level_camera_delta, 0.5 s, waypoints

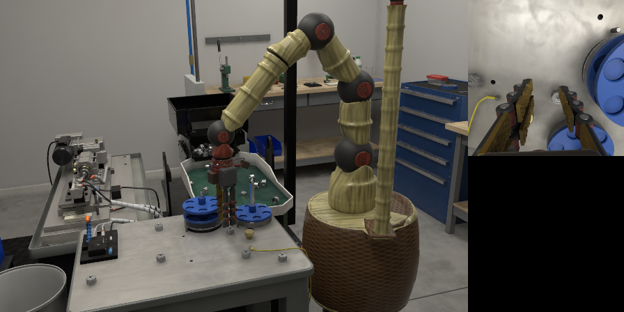R -54 613 1263, 0 100 0, -52 0 85, 38. Base. Camera 690, -1 31 95, 100 4 0

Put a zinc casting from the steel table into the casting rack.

R511496532500462499500 B500500500
